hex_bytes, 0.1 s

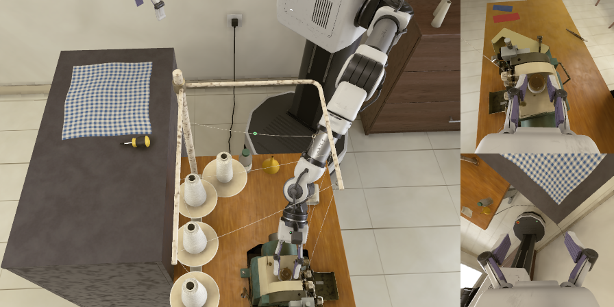R -238 727 937, 7 100 -6, -70 9 71, 96. L 146 1000 252, -13 61 -78, -99 1 17, 38. Camera 1196, 0 85 52, 100 0 0

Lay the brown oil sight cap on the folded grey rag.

8008008008008008000008047FD7FD74F7F787B9B5
